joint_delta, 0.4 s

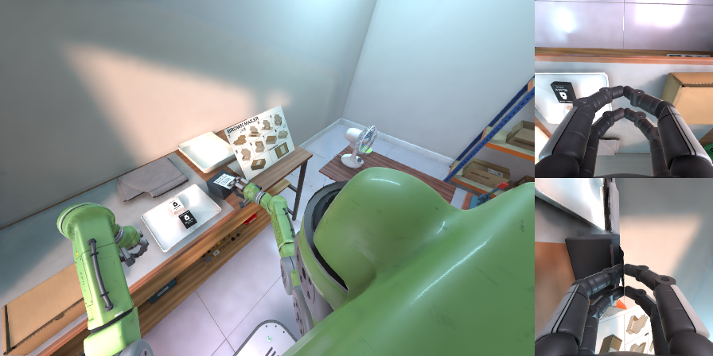R joints 35 -8 37 53 108 -53 -85, 642 -377 92, 98 17 -6, 6 1 100, 0, tips 18 -5 145, 18 6 146, -18 5 145, -18 -5 145. L joints -17 5 56 60 48 -138 -23, 582 64 151, 24 0 -97, 0 100 0, 0, tips 18 4 146, 18 -6 146, -18 -4 146, -18 6 146. Torso joints 698. Base. Head -45 45. Camera 90 -59 747, 50 -50 -71, -71 -71 0

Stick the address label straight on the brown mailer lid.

R501493511508490499515500t500520489i500472482m500472482r500527483 Lt500479487i500531480m500530480r500470481 B500500500
